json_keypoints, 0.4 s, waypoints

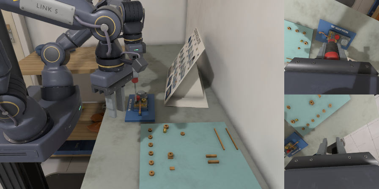R 408 -276 1046, 0 0 -100, -49 -87 0, 26. L 440 16 1032, 0 0 -100, -25 97 0, 29. Base. Camera 498 -761 1350, -4 88 -47, 100 2 -4
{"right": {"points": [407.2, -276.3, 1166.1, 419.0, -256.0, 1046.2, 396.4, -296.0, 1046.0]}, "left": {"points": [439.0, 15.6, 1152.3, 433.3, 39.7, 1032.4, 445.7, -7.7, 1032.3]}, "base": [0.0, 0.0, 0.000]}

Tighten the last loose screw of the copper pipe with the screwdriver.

{"right": {"points": [407.2, -276.3, 1166.0, 419.0, -256.0, 1046.1, 396.3, -296.0, 1045.9]}, "left": {"points": [439.0, 14.5, 1152.1, 445.5, 23.7, 1032.2, 433.7, 5.8, 1032.1]}}
